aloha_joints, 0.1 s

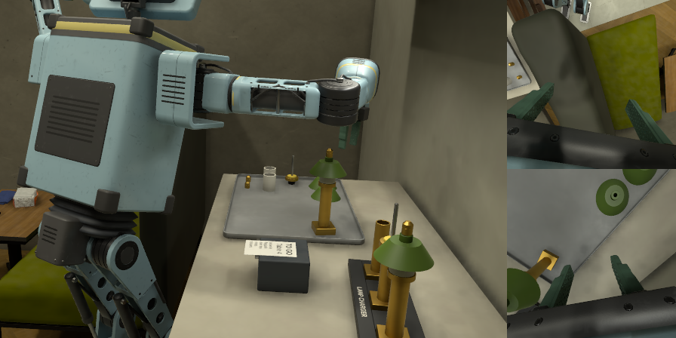R joints 102 76 -76 95 -88 97 -65, 447 -485 1044, 1 6 -100, 99 -10 0, 58. L joints 3 139 37 119 138 -78 47, 354 249 1211, 0 0 -100, 0 100 0, 110. Torso joints 472. Base. Camera -955 -1034 1382, 81 51 -28, 54 -84 4
[0.049, 2.427, 0.639, 2.075, 2.401, -1.369, 0.813, 1.00, 1.775, 1.326, -1.324, 1.665, -1.532, 1.687, -1.129, 0.53, 0.472, 0.000, 0.000, 0.000]

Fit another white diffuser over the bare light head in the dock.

[0.060, 2.424, 0.642, 2.074, 2.404, -1.376, 0.813, 1.00, 1.874, 1.204, -1.480, 1.681, -1.488, 1.598, -1.118, 0.53, 0.471, 0.000, 0.000, 0.000]
